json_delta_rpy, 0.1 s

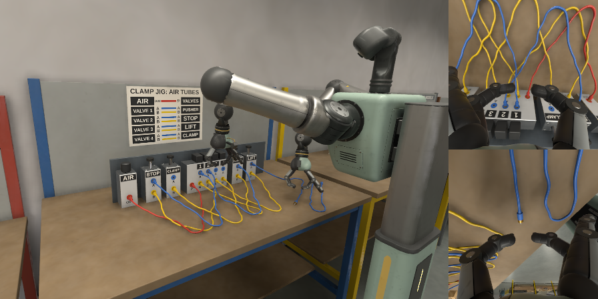R 325 20 73, -18 20 -96, -87 -50 6, 24, tips 0 -22 129, 23 96 135, 0 20 131, -23 103 129. L 476 361 190, 8 0 -100, 0 100 0, 24, tips 0 22 129, 23 -103 129, 0 -20 131, -23 -102 130. Base. Camera -400 934 527, 80 -55 -25, -55 -83 4

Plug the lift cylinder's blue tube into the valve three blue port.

{"right": {"position": {"x": 0.3, "y": 0.2, "z": -3.4}}}
